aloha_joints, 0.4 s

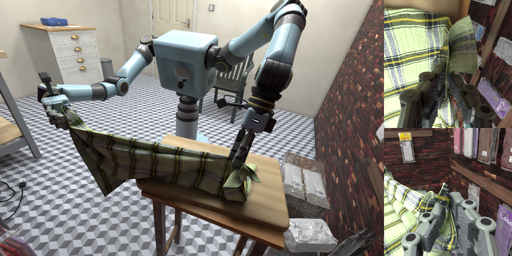R joints 72 -6 48 80 -69 107, 772 34 889, 32 95 0, 95 -32 1, 3. L joints -17 137 86 148 -40 92, 614 492 848, 38 -8 -92, 91 20 36, 4. Torso joints 185. Camera 996 544 1174, -75 -38 -54, -49 87 7
[-0.300, 2.399, 1.497, 2.583, -0.706, 1.601, 0.04, 1.255, -0.101, 0.833, 1.397, -1.197, 1.871, 0.03, 0.185]

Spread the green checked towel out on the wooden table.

[-0.301, 2.350, 1.566, 2.412, -0.641, 1.725, 0.00, 1.152, -0.117, 0.943, 1.372, -1.202, 1.640, 0.00, 0.185]
